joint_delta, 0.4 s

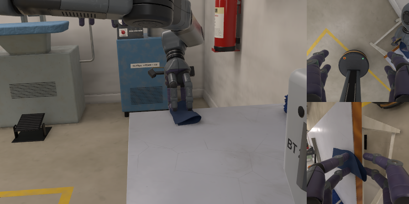R joints 83 46 -101 72 -103 115 161, 541 -388 -7, -51 -49 -71, 51 50 -70, 34, tips 22 -30 174, 22 23 173, -22 23 173, -22 -30 174. L joints 105 21 -88 87 -76 98 -23, 530 -67 253, 0 0 -100, 0 -100 0, 151, tips 22 88 176, 22 -88 176, -22 -88 176, -22 88 176. Torso joints 511. Camera -180 -934 330, 70 64 -32, 66 -75 -4

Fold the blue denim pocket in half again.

R516485475488509501499484t500511499i500494499m500494499r500514497 L501499501496501502497500 T498
